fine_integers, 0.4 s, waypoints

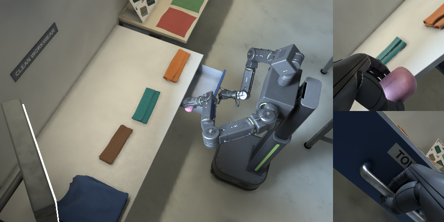R 348 -180 676, 39 0 -92, 92 -2 39, 0, tips 12 37 102, 17 42 104, 5 39 103, -10 38 101, -24 48 92. L 511 117 931, 10 0 -99, -99 -1 -10, 49, tips 12 -8 104, 17 -70 105, 3 -70 105, -10 -70 102, -23 -66 92. Base. Camera 329 1123 2641, 16 -46 -87, -93 -37 3
34786,-18041,67602,20178,19857,4034,0,1246,3684,10225,1713,4187,10396,476,3867,10296,-1044,3820,10141,-2366,4825,9184,51060,11742,93096,-21753,21642,-1110,4949,1243,-778,10416,1749,-6962,10518,316,-7010,10537,-995,-6971,10246,-2280,-6625,9203,0,0,0

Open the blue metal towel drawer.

33273,-17985,67745,20236,19797,3999,0,1738,6437,8543,1648,2692,9566,427,3334,9980,-947,3443,9956,-2258,4483,9079,51027,11765,93147,-21751,21640,-1117,3472,1323,-2664,10144,1754,-5964,10432,360,-6534,10479,-972,-6667,10225,-2278,-6611,9204,-1,-8,0
